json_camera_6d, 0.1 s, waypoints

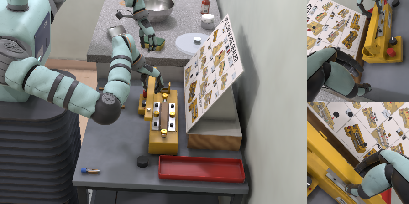R -8 -46 1427, -4 80 60, 100 5 0, 20, tips 13 23 104, 17 56 105, 3 56 105. L -26 -220 1593, -4 80 60, -68 -46 57, 25, tips 13 -20 104, 18 -58 105, 4 -58 105. Base. Camera 1769, 4 -80 -60
{"right": {"position": [-0.008, -0.046, 1.427], "rotation": [0.035, -0.601, 0.799, 0.999, 0.054, -0.003], "gripper": 0.020, "thumb": [0.013, 0.023, 0.104], "index": [0.017, 0.056, 0.105], "middle": [0.003, 0.056, 0.105]}, "left": {"position": [-0.026, -0.220, 1.593], "rotation": [-0.732, 0.388, -0.560, -0.680, -0.461, 0.570], "gripper": 0.025, "thumb": [0.013, -0.020, 0.104], "index": [0.018, -0.058, 0.105], "middle": [0.004, -0.058, 0.105]}, "base": [0.000, 0.000, 0.000]}

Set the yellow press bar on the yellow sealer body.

{"right": {"position": [0.036, -0.044, 1.408], "rotation": [0.037, -0.599, 0.800, 0.999, 0.052, -0.007], "gripper": 0.005, "thumb": [0.016, 0.049, 0.094], "index": [0.017, 0.040, 0.099], "middle": [0.004, 0.048, 0.102]}, "left": {"position": [-0.026, -0.220, 1.593], "rotation": [-0.738, 0.385, -0.554, -0.674, -0.461, 0.577], "gripper": 0.025, "thumb": [0.013, -0.020, 0.104], "index": [0.018, -0.058, 0.105], "middle": [0.003, -0.057, 0.105]}, "base": [0.000, 0.000, 0.000]}
